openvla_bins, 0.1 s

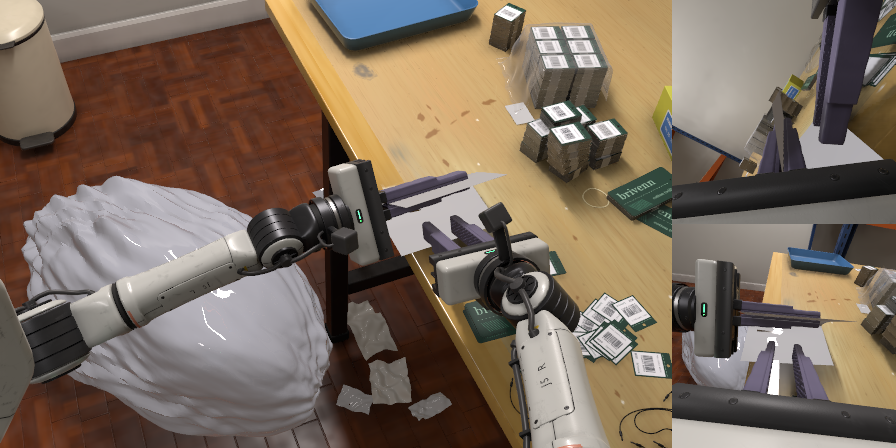R 143 7 999, -25 -31 92, 96 -22 18, 28. L 163 -57 1014, 92 -29 25, 25 95 19, 2. Camera 775, 0 -66 -75

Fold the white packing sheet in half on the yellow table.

128 128 128 128 128 128 56 128 128 128 128 128 128 0
